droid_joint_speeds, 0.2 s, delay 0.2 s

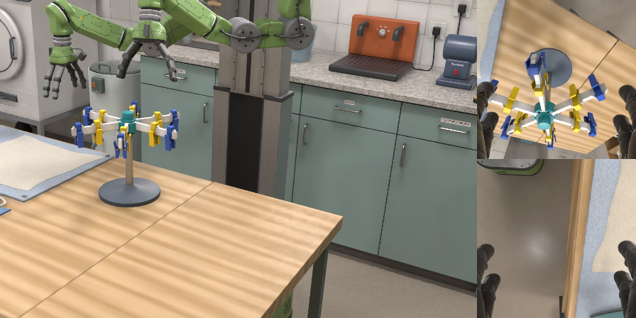R joints 46 -20 67 68 117 151 67, 346 -472 165, 0 0 -100, 100 7 0, 126, tips 18 -74 147, 18 74 147, -18 74 147, -18 -74 147. L joints -43 -8 83 50 50 -158 37, 458 -57 303, 28 13 -95, -42 91 0, 126, tips 18 74 147, 18 -74 147, -18 -74 147, -18 74 147. Torso joints 848. Base. Camera 1808 921 741, -83 -42 -38, -47 88 5

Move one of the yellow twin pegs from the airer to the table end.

[0.01, -0.02, 0.01, 0.01, 0.00, 0.00, -0.01, 0.00, 0.000, 0.000, 0.000, 0.000, 0.000, 0.000, 0.000, 0.000, 0.000, 0.000, 0.000, 0.000, -0.01, -0.02, 0.02, 0.00, 0.00, -0.01, 0.01, 0.00, 0.000, 0.000, 0.000, 0.000, 0.000, 0.000, 0.000, 0.000, 0.000, 0.000, 0.000, 0.000, 0.000, 0.103, 0.153, -0.01]
